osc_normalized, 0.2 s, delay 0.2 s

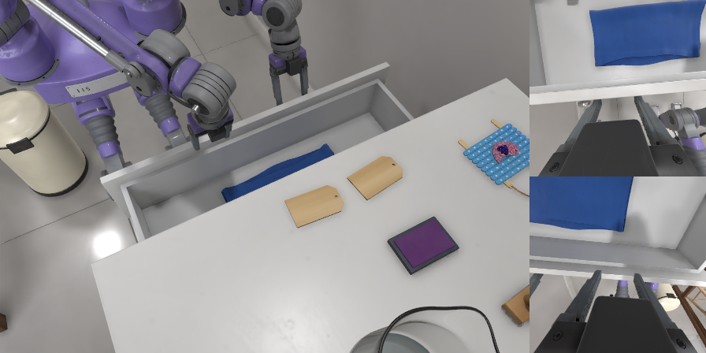R 358 151 709, -32 -1 -95, 0 -100 1, 60. L 295 392 644, 25 0 -97, 0 -100 0, 60. Camera 908 40 1435, -48 20 -85, 44 90 -4

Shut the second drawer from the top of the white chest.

[0.000, 0.000, 0.000, 0.000, 0.000, 0.000, -0.51, 0.267, 0.002, -0.006, 0.001, -0.133, 0.001, -0.51]
